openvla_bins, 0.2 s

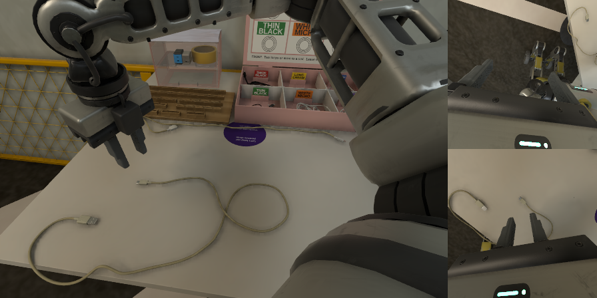R -164 8 378, -3 68 73, 54 -60 59, 30. L -377 62 -141, 0 74 67, 77 -43 48, 110. Base. Head -40 42. Camera 363, 0 -74 -67

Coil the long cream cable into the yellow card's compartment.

96 149 110 121 100 95 69 128 128 128 128 128 128 255 128 128 128 128 128
